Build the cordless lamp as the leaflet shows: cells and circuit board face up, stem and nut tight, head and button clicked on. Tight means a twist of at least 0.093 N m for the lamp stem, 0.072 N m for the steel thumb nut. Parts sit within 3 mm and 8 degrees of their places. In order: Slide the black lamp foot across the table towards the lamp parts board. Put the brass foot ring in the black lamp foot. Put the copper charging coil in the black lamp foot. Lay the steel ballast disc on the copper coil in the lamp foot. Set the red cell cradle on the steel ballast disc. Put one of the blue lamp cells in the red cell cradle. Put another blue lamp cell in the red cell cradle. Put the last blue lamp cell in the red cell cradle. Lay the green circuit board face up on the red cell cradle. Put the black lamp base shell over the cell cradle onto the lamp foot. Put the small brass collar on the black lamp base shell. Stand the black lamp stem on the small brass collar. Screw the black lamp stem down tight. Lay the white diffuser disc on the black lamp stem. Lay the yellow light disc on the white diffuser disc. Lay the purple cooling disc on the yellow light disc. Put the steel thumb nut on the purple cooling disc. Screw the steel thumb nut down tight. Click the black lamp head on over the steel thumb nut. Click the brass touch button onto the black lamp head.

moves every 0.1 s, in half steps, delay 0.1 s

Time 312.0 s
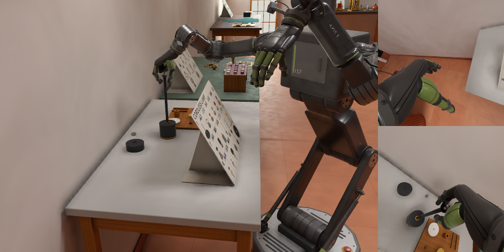C524 R467616631500600500401500513026t514526624i525566626m506565625r490540562l478540556e526598689 L551574486500600500582500558096t515512623i521394624m504394625r487393622l472396602e620583488

R504496499500456500500t500502500r500500502
R503498500500412500500i500499500r500500502
R503496503500394500500t500501500r500500502l501500502
R504494502498394501500
R503494500497398500500r500501502
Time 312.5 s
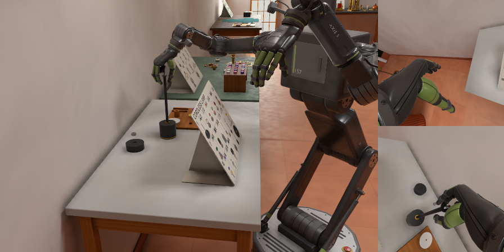C524 R467616631500600501411501454025t515527624i524566626m506566625r490540565l478540558e531594698 L551574486500600500582500558096t515512623i521394624m504394625r487393622l472396602e620583488

R502496499497398500500l500499501
R500496497496412501500t500505500i500494500m500495500
R502496499498452501500
Ri500493500m500495500
R506496501500498500500t500504500i500493500m500495500
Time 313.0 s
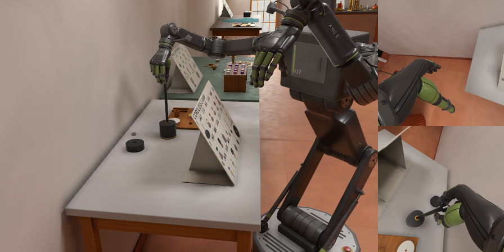C524 R467615631500600500460500408015t515532624i524561626m506562625r490541566l478539560e530596695 L551574486500600500582500558096t515512623i521394624m504394625r487393622l472396602e620583488

Rt500504500i500494500m500495500
Rt500504500i500493499m500495500
Rt500504500i500498499m500495500
Rt500501500m500495500
R503498500501508502500t500499500m500495500
